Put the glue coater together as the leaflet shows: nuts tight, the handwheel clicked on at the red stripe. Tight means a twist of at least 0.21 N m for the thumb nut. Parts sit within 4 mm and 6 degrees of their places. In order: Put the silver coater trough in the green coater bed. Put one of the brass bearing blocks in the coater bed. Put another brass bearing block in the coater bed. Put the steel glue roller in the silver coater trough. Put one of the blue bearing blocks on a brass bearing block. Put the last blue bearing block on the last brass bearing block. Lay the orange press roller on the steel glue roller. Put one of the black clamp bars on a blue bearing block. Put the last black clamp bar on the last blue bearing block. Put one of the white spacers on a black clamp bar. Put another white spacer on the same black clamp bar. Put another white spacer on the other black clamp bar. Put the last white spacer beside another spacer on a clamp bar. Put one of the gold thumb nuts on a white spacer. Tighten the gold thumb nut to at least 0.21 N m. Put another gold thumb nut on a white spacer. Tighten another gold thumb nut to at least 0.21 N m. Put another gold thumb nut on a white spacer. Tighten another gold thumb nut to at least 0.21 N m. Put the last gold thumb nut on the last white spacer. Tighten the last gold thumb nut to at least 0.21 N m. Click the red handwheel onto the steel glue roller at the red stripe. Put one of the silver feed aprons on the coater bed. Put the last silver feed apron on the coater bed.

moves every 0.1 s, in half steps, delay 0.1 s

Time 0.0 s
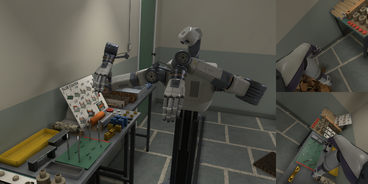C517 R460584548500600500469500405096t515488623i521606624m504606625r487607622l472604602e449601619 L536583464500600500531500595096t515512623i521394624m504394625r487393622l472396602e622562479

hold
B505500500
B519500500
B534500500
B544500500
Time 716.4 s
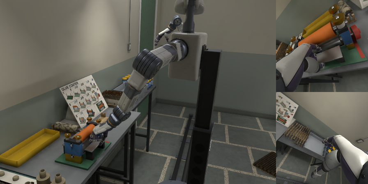C517 R551541730500600500408500540096t515488623i521606624m504606625r487607622l472604602e622557735 L456651516495600500600505496011t511459624i524403626m505464572r490460566l479461559e512537478

Lt497522501
Lt496522499
Lt497513500i499501501
Lt498506500i500497500
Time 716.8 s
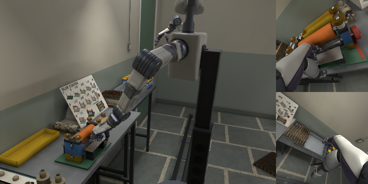C517 R551541730500600500408500540096t515488623i521606624m504606625r487607622l472604602e622557735 L456651517495600500600505496037t506487625i523404627m505465572r490460566l479461559e512537478

Lt500499500i500493498
Li501493497
Li501494498
Lt501496500i499499500
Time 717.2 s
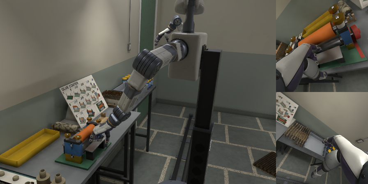C517 R551541730500600500408500540096t515488623i521606624m504606625r487607622l472604602e622557735 L457652516495600500600505496040t506486625i524396624m505465572r490460566l479461559e512537478

Lt502495500i498502501
Lt502495499i498503501
L500492500
L500484500t501498499i499501500
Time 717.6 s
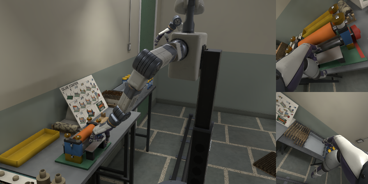C517 R551541730500600500408500540096t515488623i521606624m504606625r487607622l472604602e622557735 L457651516495600500600505496034t508480624i522398625m505465572r490460566l479461559e513537478

L504476499t501499500
L511470497
Re500500500 L518464496e540480483
L523456495
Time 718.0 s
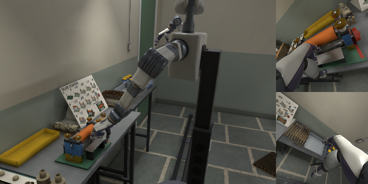C517 R551541730500600500408500540096t515488623i521606624m504606625r487607622l472604602e622557735 L459645516495600500600505496033t509480624i521399625m505465572r490460566l479461559e520534475

L526448495
L525440497
L528434500
L530428499
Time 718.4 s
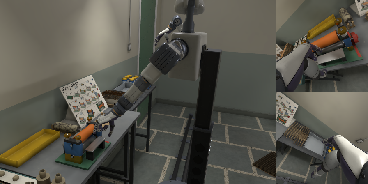C517 R551541730500600500408500540096t515488623i521606624m504606625r487607622l472604602e622557735 L464632515495600500600505496033t509479624i521399625m505465572r490460566l479461559e533527472

L528430500
L525436500
L521444499
L518450499
